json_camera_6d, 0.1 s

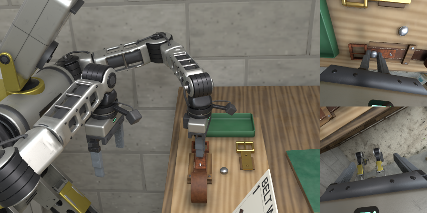R -120 121 1041, 6 87 48, -31 48 -82, 110. L 116 125 1248, 6 87 48, -25 48 -84, 20. Camera 764, -6 -87 -48
{"right": {"position": [-0.120, 0.121, 1.041], "rotation": [0.950, 0.100, -0.297, -0.307, 0.477, -0.823], "gripper": 0.110}, "left": {"position": [0.116, 0.125, 1.248], "rotation": [0.966, 0.074, -0.249, -0.253, 0.482, -0.839], "gripper": 0.020}}

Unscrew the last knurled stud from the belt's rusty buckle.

{"right": {"position": [-0.119, 0.121, 1.041], "rotation": [0.950, 0.100, -0.296, -0.307, 0.477, -0.823], "gripper": 0.110}, "left": {"position": [0.116, 0.126, 1.249], "rotation": [0.964, -0.175, 0.200, 0.259, 0.454, -0.852], "gripper": 0.000}}
